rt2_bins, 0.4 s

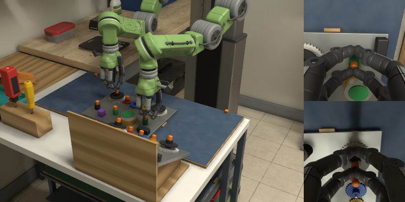R 518 -88 79, 0 0 -100, -99 -11 0, 0, tips 18 -5 147, 18 6 147, -18 5 146, -18 -6 146. L 583 150 72, 0 0 -100, 99 11 0, 0, tips 19 4 146, 18 -6 147, -18 -7 146, -18 4 146. Base. Camera 1470 883 793, -67 -54 -50, -63 78 -1

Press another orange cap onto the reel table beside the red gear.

0 128 128 128 128 128 128 255 128 128 128 128 128 128 128 128 128 128 128 128 127 127 126 128 128 128 255 128 128 128 128 128 128 128 128 128 128 128 128 128 128 128
